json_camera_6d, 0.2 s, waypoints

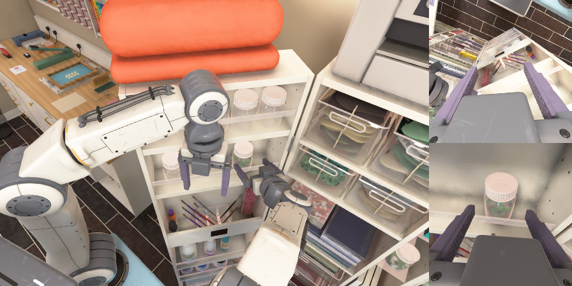R 111 66 753, -22 -31 93, 97 -16 18, 80. L -20 98 554, -1 69 73, -98 -15 12, 72. Camera 680, 2 -69 -73
{"right": {"position": [0.111, 0.066, 0.753], "rotation": [-0.096, -0.937, -0.335, 0.971, -0.163, 0.176], "gripper": 0.080}, "left": {"position": [-0.020, 0.098, 0.554], "rotation": [-0.187, 0.711, -0.678, -0.982, -0.146, 0.119], "gripper": 0.072}}

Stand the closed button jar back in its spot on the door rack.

{"right": {"position": [0.118, 0.077, 0.722], "rotation": [-0.097, -0.939, -0.331, 0.971, -0.163, 0.178], "gripper": 0.080}, "left": {"position": [-0.020, 0.098, 0.554], "rotation": [-0.187, 0.711, -0.678, -0.982, -0.146, 0.118], "gripper": 0.072}}
